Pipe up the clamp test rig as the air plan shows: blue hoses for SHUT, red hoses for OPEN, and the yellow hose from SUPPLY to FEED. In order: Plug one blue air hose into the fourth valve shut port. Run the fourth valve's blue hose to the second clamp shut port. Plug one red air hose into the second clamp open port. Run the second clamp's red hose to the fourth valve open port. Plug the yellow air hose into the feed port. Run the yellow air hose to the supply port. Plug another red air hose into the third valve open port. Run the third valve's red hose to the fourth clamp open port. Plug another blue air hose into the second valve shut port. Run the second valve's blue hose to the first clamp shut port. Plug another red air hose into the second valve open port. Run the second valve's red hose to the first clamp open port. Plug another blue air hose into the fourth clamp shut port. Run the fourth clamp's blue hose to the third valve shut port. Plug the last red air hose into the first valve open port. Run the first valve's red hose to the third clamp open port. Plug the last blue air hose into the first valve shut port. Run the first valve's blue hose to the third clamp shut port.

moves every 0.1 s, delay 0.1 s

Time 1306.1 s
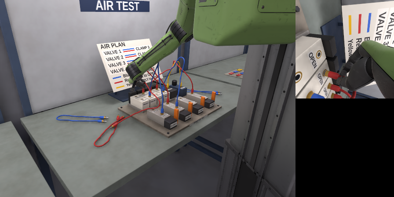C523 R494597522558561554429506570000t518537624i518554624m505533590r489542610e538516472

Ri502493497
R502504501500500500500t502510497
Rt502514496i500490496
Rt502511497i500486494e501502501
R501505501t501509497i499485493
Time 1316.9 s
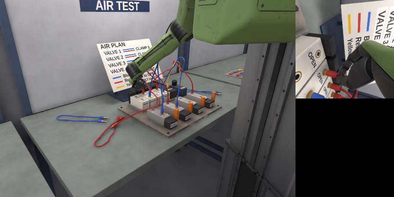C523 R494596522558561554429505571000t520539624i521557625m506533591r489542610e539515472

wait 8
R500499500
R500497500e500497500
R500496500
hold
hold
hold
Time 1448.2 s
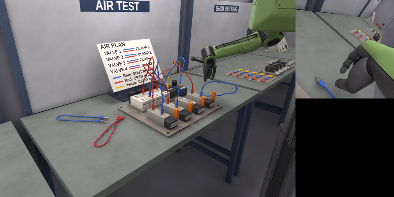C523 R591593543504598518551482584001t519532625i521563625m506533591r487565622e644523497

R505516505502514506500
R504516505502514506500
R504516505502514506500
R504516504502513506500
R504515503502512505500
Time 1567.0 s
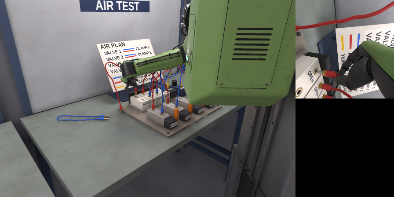C523 R484591513552560561423501564000t522539624i522557625m506532589r490539606e549541476

R500501500500498500500
R500503500500496500500
R501504499500495500500
R501504499500494501500
R500504499500495501500
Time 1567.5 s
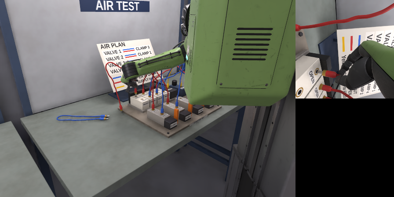C523 R484592513549559564420501560000t522539624i522557625m506532589r490539606e550539477

R500503499500496500500
hold
R500501499500499500500
hold
R500500500
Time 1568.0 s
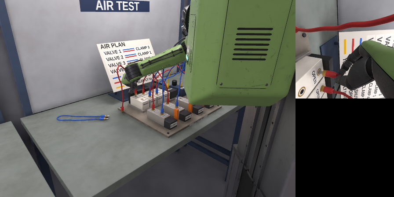C523 R484593513544560567416501555000t522539624i522557625m506532589r490539606e551535478

hold
hold
R500500501
hold
hold
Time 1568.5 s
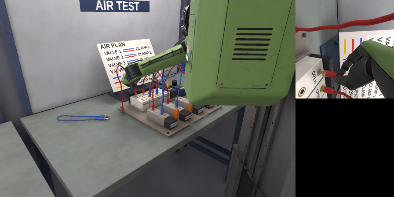C523 R484593513544560567416501555000t522539624i522557625m506532589r490539606e551535478

hold
R501500499500499500500
R501501498500498500500
R501501498500497500500
R501501498500497500500
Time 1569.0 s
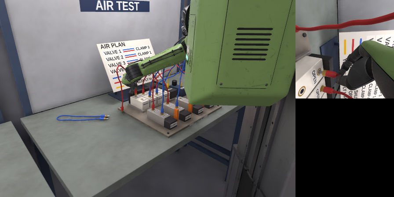C523 R484593513543560568415500553000t522539624i522557625m506532589r490539606e551534479

R501501499
hold
hold
hold
hold
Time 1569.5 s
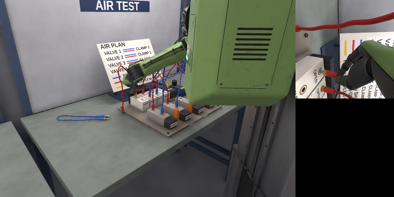C523 R485593512541560569414500551000t522539624i522557625m506532589r490539606e552532479

hold
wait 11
R500502500
R500506500e500505500
R500508500
R500507500e500506500
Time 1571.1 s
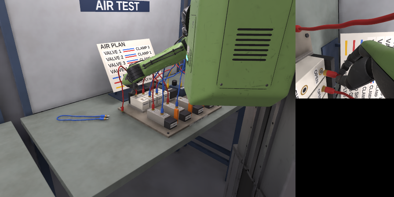C523 R485594512541560569414500551000t522539624i521557625m506532589r490539606e552533479

hold
R500503501
hold
hold
hold
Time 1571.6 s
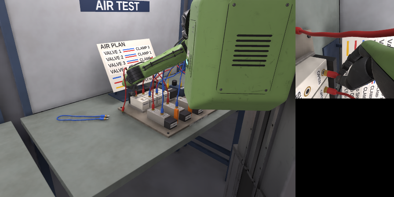C523 R484596512541560569414500551000t522539624i521557625m506532589r490539606e552534479

hold
hold
hold
hold
hold
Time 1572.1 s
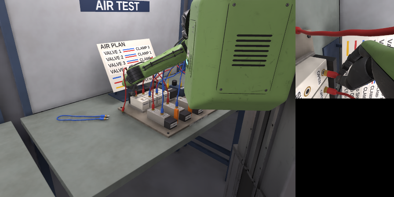C523 R484596512541560569414500551000t522539624i521557625m506532589r490539606e552534479

hold
R500503502500499500500
hold
R501504502500498500500
R501504502499497500500
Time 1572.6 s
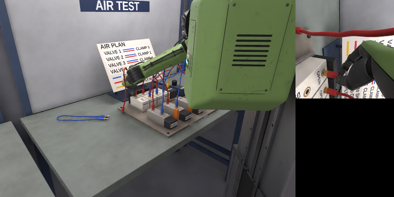C523 R484596512540560569414500550000t522539624i521557625m506532589r490539606e552534479

hold
hold
hold
R501503501
Rt496511497
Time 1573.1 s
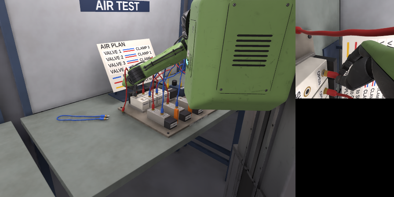C523 R484596512539560570412500548000t522539624i521557625m506532589r490539606e551532480

hold
Rt497507498
R501505502t498505498
R501506502
Rt498508497e500503500
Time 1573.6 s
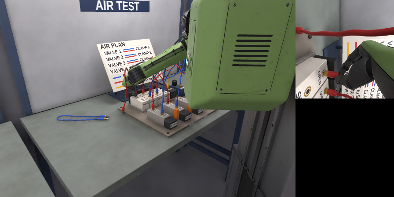C523 R484596512539560570412500548000t522540624i521558625m506532589r490539606e552532480

R501505502t497513496
Rt496515495i499488496
R501503502500500499500i499490497
Ri499491497
R500503501500500500500i500492497
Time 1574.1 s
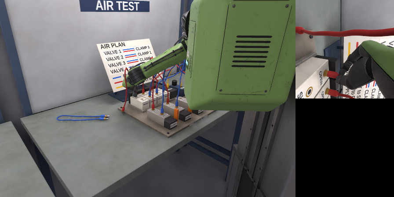C523 R484597512539560570412501548000t521540624i521557626m506532589r490539606e552533480

hold
hold
hold
R501504502
R501505502e500501501
R500505501
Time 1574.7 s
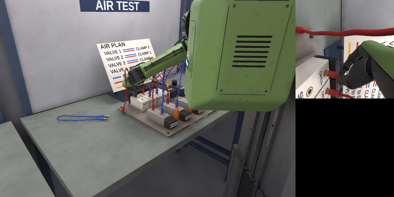C523 R484597512539560570412501548000t521540624i521558626m506532589r490539605e552533480

hold
hold
hold
hold
hold
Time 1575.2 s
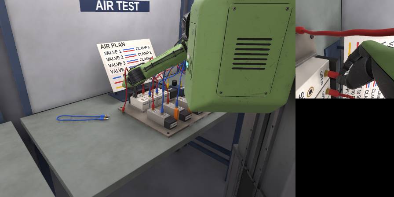C523 R484597512539560570412501548000t521540624i521558625m506532589r490539605e552534480

hold
hold
hold
hold
hold
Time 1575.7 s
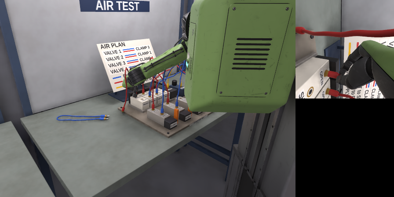C523 R484597512539560570412501548000t521540624i521558625m506532589r490539605e552534480

hold
hold
R501505502
R501506502
R500507502e500503500
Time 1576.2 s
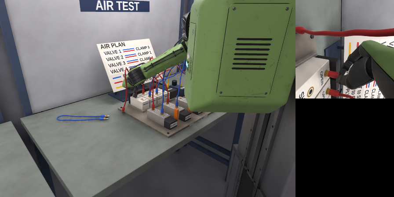C523 R484597512539560570412501548000t521540624i521558625m506532589r490539605e552534480

R500507502t498514495
Rt500514495i500486495
R501506503t502514495i500485494
Rt504514495
Rt506514495
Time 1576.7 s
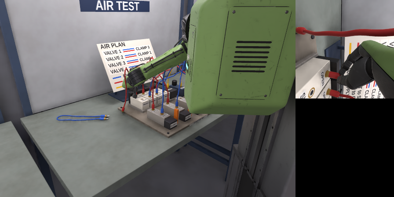C523 R484598512539559571412500548000t518540624i522557625m506532589r490538604e551534480

Rt508513495
Rt509513495
hold
hold
hold
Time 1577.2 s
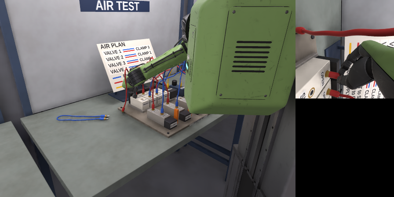C523 R484598512539559571412500548000t519540624i523557625m506532589r490538604e551534480

hold
hold
R501507503
R501509503e501503500
hold
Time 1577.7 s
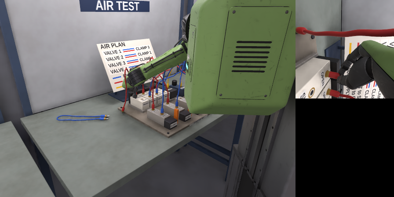C523 R484598512539559571412500548000t519540624i522557625m506532589r490538604e551535480

Rt507513495
Rt508513495
Rt509513495
Rt511513495
Rt512513495
R501505504t513513495
R501501504t514512495e502494499
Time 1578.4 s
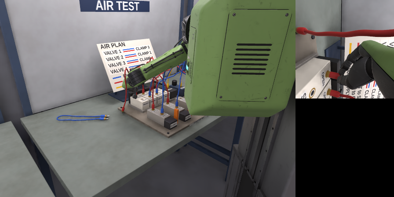C523 R484598512539559571412500548000t519540624i522557625m506532589r490538604e551535480

R501498503e502490499
R501498503t505513495
Rt496511496
Rt492510496
Rt490510496
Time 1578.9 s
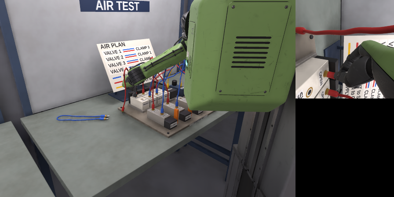C523 R484597512539560570412501548000t528544623i522553624m506532589r490538604e552533480

Rt494509497
Rt499508497
R502500503t501508497
hold
R502500503e501497500
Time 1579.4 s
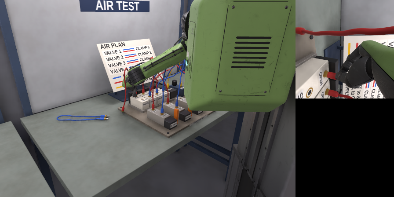C523 R484597512538560570412501548000t526545623i522552624m506532589r490538605e552533480

hold
hold
R501500502
hold
hold
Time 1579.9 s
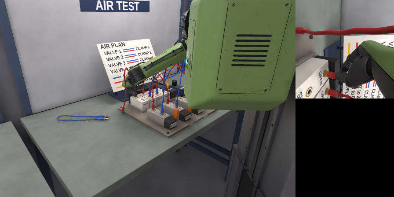C523 R484597512539560570412501548000t527545623i522552624m506532589r490538605e552532480

hold
R501499502
hold
hold
hold
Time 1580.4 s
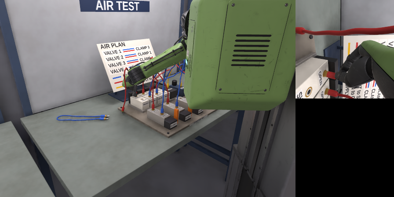C523 R484597512539560570412501548000t527545623i522552624m506532589r490538605e552532480

hold
R501498502
Re500496500
R501498502
hold
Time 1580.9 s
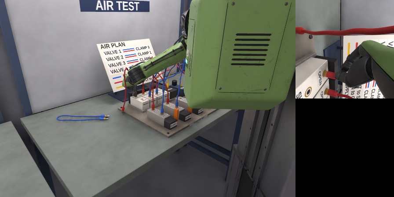C523 R484596512538560570412501548000t528545622i522552624m506532590r490538605e552532480

hold
Rt492490502i499508502r499507507
Rt492487502i499510501r499512509
Ri499510501r499513509
Ri500506501r499514508
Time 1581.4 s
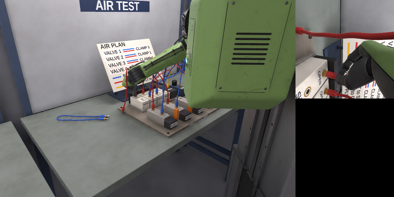C523 R484596513539560570412501548000t522537624i521560625m506534592r489545611e552532480

Rr499514507
Rr499515506
Rr499514504
Rr500513502
hold
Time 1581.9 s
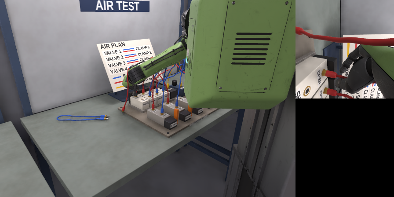C523 R484596513539560570412501548001t520533624i521564626m506533591r488568621e552531480

hold
R500499498
R500499496
R500498494
R500498493
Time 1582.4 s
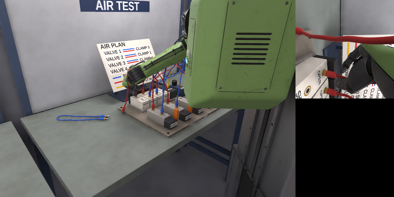C523 R484596512539560570412501548001t520533624i521564626m506533591r488574622e552531480

R499497491
R499497489499500500500
R499496489
R500496490
R500496490
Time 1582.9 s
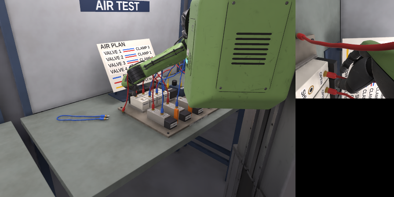C523 R484594507539560570412501548001t520533624i521564626m506533591r488574622e552532480

R499497489499500500500
R499497489
R499496489499500500500
R499496490
R500497490499500500500
